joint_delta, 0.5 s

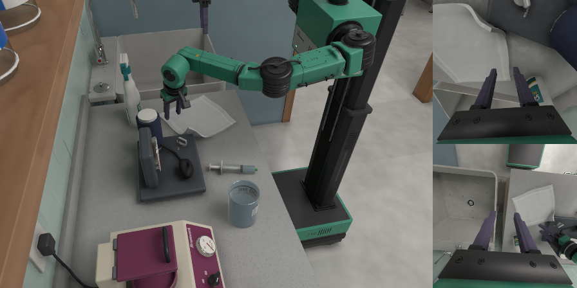R joints 135 45 -125 83 -60 94 -151, 453 -196 277, 0 0 -100, 0 100 0, 40. L joints 78 11 -77 52 84 -76 -26, 613 30 73, 9 -29 -95, 91 42 -4, 36. Torso joints 784. Camera 645 971 812, -14 -71 -69, -98 20 0

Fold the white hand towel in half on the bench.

R481513523496478510497500 L498490498484498506494500
